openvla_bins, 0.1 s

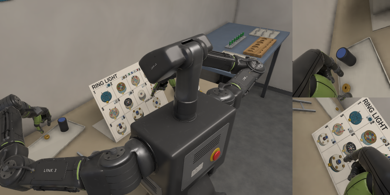R 87 -13 1054, 1 84 54, -100 -3 7, 72, tips 15 -12 123, 15 105 124, 7 44 75, -10 40 67, -21 39 59. L -461 135 1019, 3 83 55, -24 54 -80, 21, tips 14 -22 124, 15 -72 126, 7 -44 74, -10 -41 66, -21 -39 60. Base. Camera 1614, -2 -83 -55

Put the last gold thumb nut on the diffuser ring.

128 128 128 128 128 128 190 128 128 128 128 128 128 128 128 128 128 128 128 128 128 128 123 130 135 127 129 129 55 128 128 128 128 128 128 128 128 128 128 128 128 128 128 128 128 128 128
